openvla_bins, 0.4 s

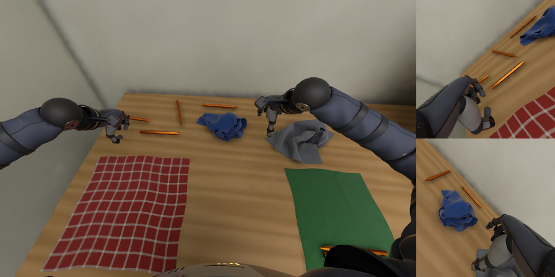R 195 -56 590, 0 62 79, -15 -78 61, 55, tips 15 -2 125, 15 94 126, 6 43 75, -10 40 66, -21 39 60. L -297 -15 597, 0 61 79, -14 78 -61, 14, tips 18 -26 106, 18 -67 107, 6 -43 74, -10 -40 66, -21 -39 59. Base. Head -5 52. Camera 550, 0 -61 -79

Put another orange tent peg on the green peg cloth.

95 87 164 127 138 142 81 129 141 114 129 115 114 128 128 128 128 128 128 128 128 128 117 100 154 127 129 129 37 128 128 128 128 128 128 128 128 128 128 128 128 128 128 128 128 128 128 128 128
